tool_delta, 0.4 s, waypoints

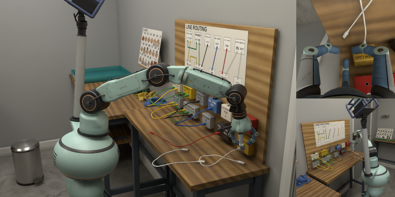R 408 624 1267, 20 98 7, 33 -13 94, 32, tips 0 -24 133, 21 12 132, -21 12 132. Base. Camera 714, -1 29 96, 100 2 0

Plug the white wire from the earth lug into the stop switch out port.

R505500522502503501501t500500501i501500500m500501500 B500500500
